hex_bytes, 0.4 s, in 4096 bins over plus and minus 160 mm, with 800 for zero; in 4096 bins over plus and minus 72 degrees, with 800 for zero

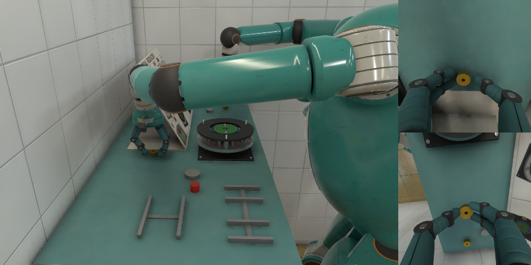R 101 362 1138, -3 100 2, -100 -3 9, 15, tips 0 -16 144, 12 15 146, -12 17 146. L -145 433 872, 5 100 8, -99 4 11, 35, tips 0 27 145, 12 -25 147, -12 -26 146. Base. Camera 452, 0 39 92, 100 0 0

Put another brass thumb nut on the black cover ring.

9A08B876D8198053C8FF4800800800800800800800800800800800800800800800B7A800800800800800800800800800800800800
